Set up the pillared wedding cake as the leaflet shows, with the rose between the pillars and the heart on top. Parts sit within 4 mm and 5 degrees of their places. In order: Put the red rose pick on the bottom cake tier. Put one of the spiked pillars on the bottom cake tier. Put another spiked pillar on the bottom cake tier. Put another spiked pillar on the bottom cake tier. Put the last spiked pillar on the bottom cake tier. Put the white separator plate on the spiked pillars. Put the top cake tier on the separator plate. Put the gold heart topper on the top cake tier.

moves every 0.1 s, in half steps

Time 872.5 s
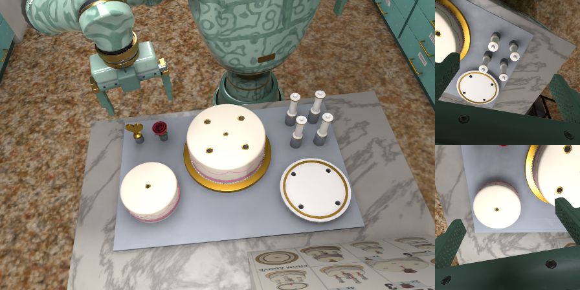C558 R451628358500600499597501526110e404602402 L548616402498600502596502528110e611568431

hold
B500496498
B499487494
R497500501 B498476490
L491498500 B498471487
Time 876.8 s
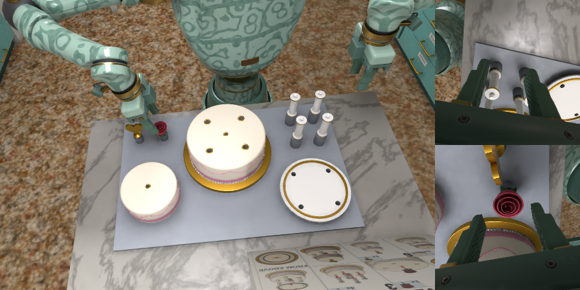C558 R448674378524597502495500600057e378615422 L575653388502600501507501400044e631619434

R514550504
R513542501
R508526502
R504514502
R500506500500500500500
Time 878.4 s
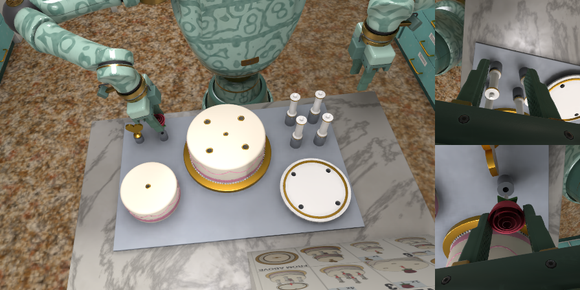C558 R451671378524597503495499600039e379616419 L575653387502600502507501400044e631619434

R528400491500500500500
R547410485
R569424480
R584434477
R596450474
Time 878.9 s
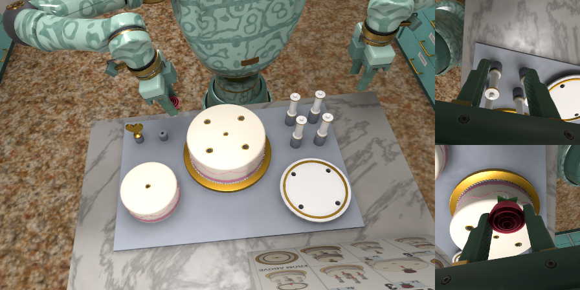C558 R466651373524597503495498600039e387611404 L575653387502600502507501400044e631619434

R602464471498500499500
R606480468
R604494467
R593514471498500499500e579510440
R572530479
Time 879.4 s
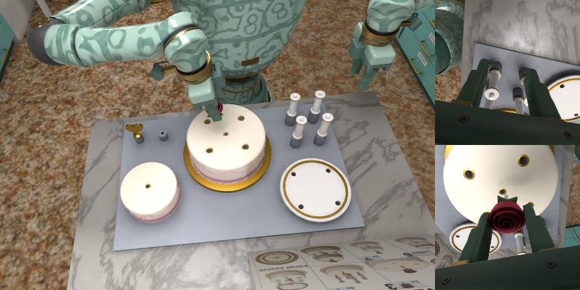C558 R492649365523597503495499600039e409607384 L575653387502600502507501400044e631619434

R541538488
R511534496
R497522501 L499498502
hold
hold
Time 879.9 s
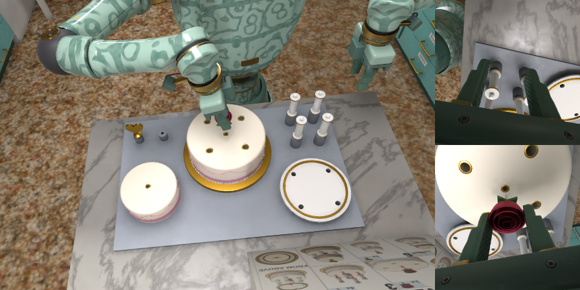C558 R495655364524597502495499600039e413611381 L575653387502600502507501400044e631619434

hold
R501512503496500503500
R501526503496500505500
R501542503
R501550503
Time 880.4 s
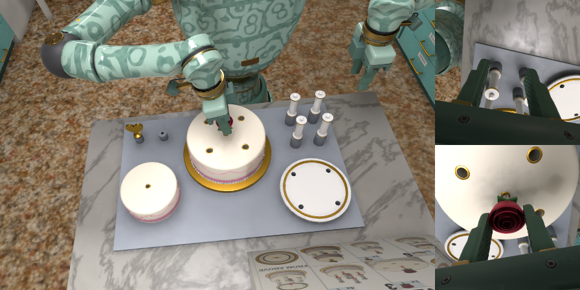C558 R495661364522598500495501600039e414614380 L575653387502600502507501400044e631619434

R499542502
R497528501
R497514501
hold
hold
R499500502500500500518
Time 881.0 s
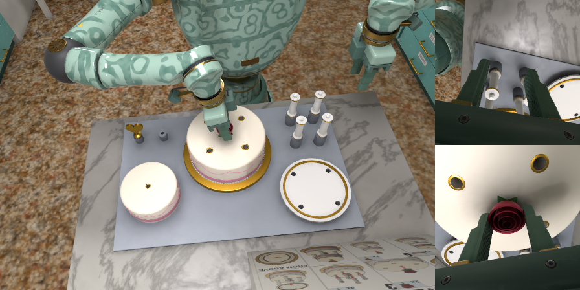C558 R495667364522598500495501600039e414617381 L575653387502600501507501400044e631619434

hold
hold
R500500500
R500496500
R499476502
R500452504501500503500
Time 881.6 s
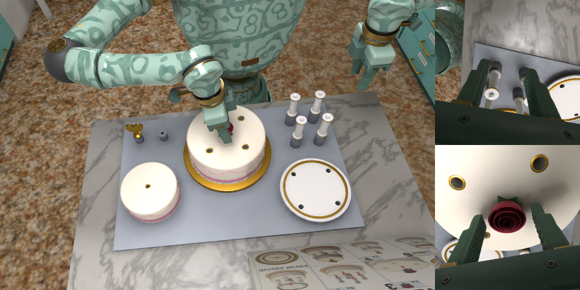C558 R495665365522598500495501600057e414617381 L575653387502600502507501400044e631619434

R506424507500500504500
R515408511499500506500
R527402517500500509500
R543408522500500509500
R561426531500500509500
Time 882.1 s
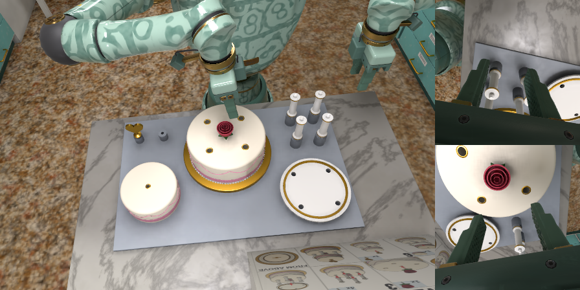C558 R500643368516599500495501600057e422600378 L575653387502600502507501400044e631619434

R574446539501500507488
R583472544499500506500
R587492545499500506500
R586514547498500508500
R585530549499500506500
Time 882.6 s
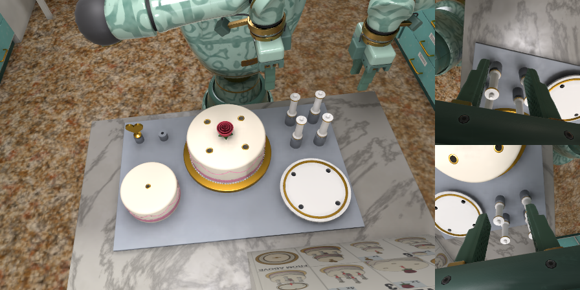C558 R522637379509600500495501600045e446589376 L575653387502600502507501400044e631619434

R582548547499500506500
R572558540499500506500
R556568531500500504500
R538568522500500504500
R519558511
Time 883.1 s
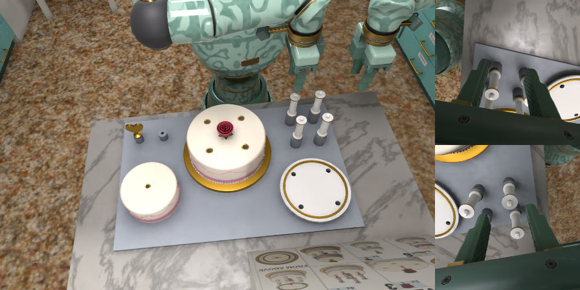C558 R538652388502600500496501600045e468594376 L575653387502600502507501400044e631619434

R507542503500500500500
R502522501500500500500
hold
R500500500
hold
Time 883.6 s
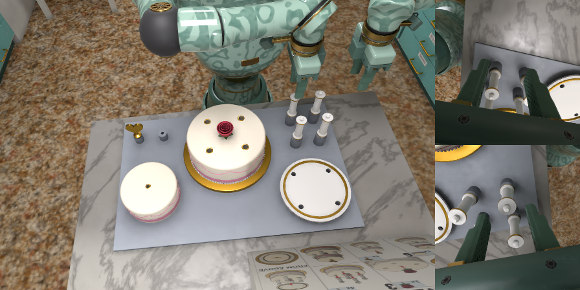C558 R540657388501600499496501600045e470597375 L575653387502600502507501400044e631619434

R500502500
R500520500
R503540499e499536493
R500546500501500498500
R500542500
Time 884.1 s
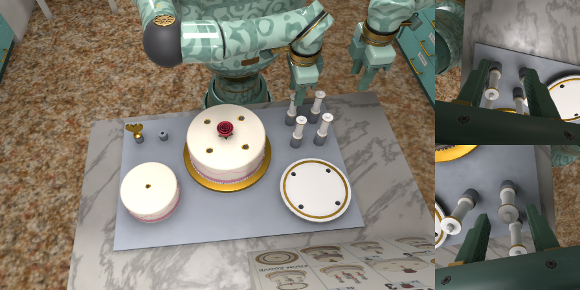C558 R540665388502600500496500600045e470603374 L575653387502600502507501400044e631619434

R498530499
R500516500
R499504502
R499500502
hold
R500500500500500500471
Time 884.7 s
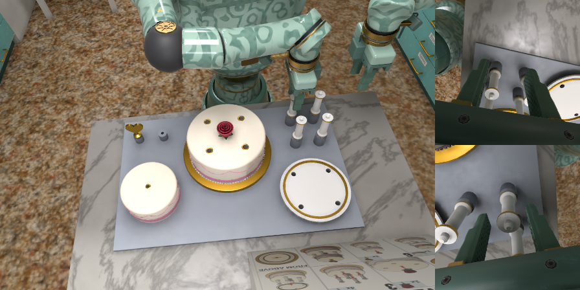C558 R540668388502600500496500600045e470606374 L575653387502600502507501400044e631619434

hold
hold
R499498502
hold
hold
R499496502
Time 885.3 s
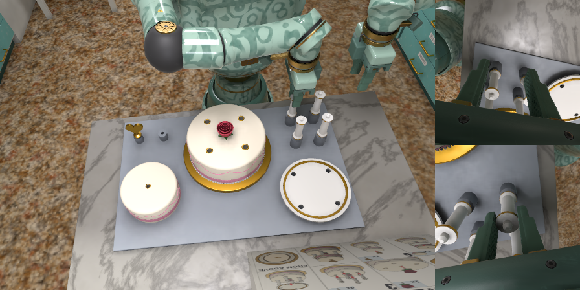C558 R540668388502600500496500600025e470606374 L575653387502600502507501400044e631619434

R500476500
R502452501
R500422500
R494400499
R478390494
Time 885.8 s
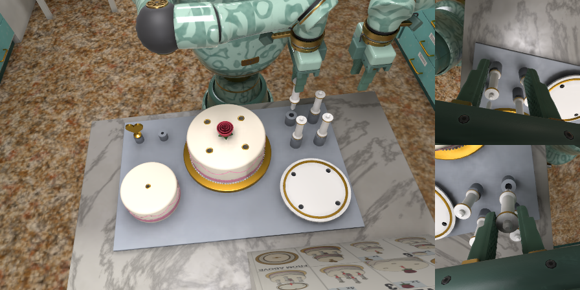C558 R539651388502600500496501600025e469596376 L575653387502600502507501400044e631619434

R461394488
R439404484
R420418482
R405438482
R397460480e402488507
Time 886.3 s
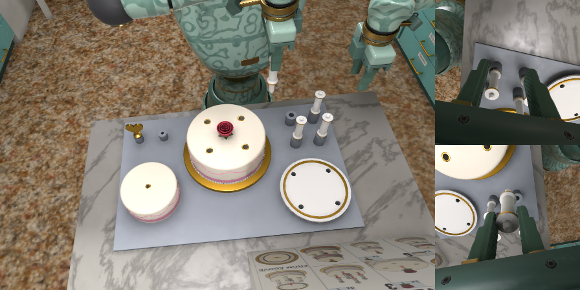C558 R520630383503600499496501600025e451581379 L575653387502600502507501400044e631619434

R391482478e397506507
R387498473
R385512472
R386522475
R397534478
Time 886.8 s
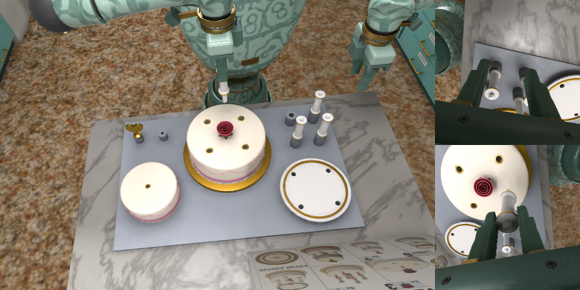C558 R491631377503600500496501600025e422586382 L575653387502600501507501400044e631619434

R414540481
R446542488
R476538495
R494524499
hold
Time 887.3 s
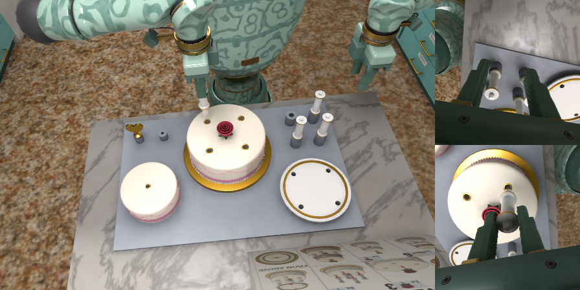C558 R482640374502600500496500600025e411594385 L575653387502600502507501400044e631619434

R499500502
hold
R499502502
R502518501499500502500
R504534502497500501500
R502544501
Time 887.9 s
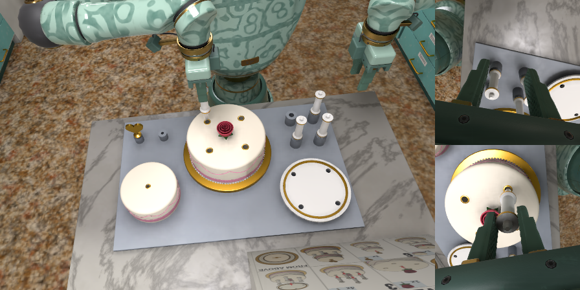C558 R482644374501600499496501600025e411596385 L575653387502600502507501400044e631619434

R499548502
R499546502
R501542503
R502530501
R502520501
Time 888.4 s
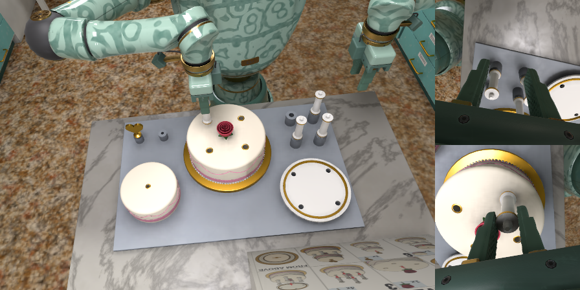C558 R482655374501600499496501600025e411603383 L575653387502600502507501400044e631619434

R500510500
hold
hold
R500500500500500500519
hold
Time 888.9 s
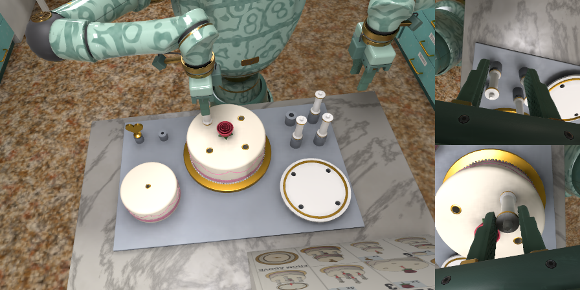C558 R482656374502600499495501600041e411604383 L575653387502600502507501400044e631619434

hold
R499500502
R499486502
R500462500
R514438498
R534422498
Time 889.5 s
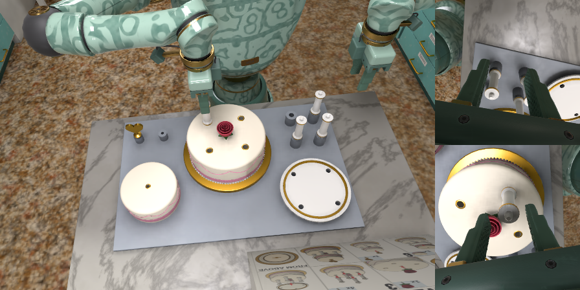C558 R483649374502600499496502600044e412599383 L575653387502600502507501400044e631619434

R562428496
R587452494
R603478493502500501500e601478468
R607500493e603498469
R608516491
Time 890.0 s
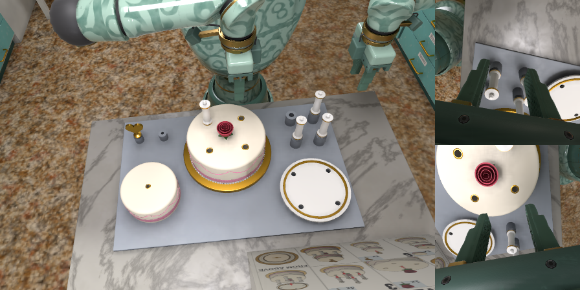C558 R505638372501600500496500600044e434590377 L575653387502600502507501400044e631619434

R610526492
R605536492
R603544493
R591548494
R580550495
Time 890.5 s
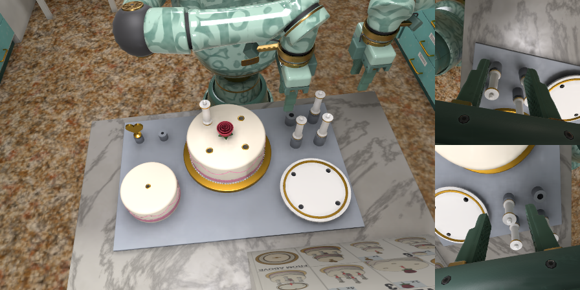C558 R532648370500600500496500600044e461596374 L575653387502600502507501400044e631619434

R560550495
R538544498
R518530500
R506514501
R500504500
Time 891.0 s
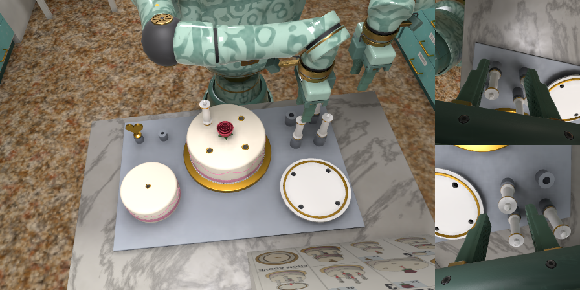C558 R541657369501600500496500600044e470602374 L575653387502600502507501400044e631619434

hold
hold
R502522501
R503544499
R501550498
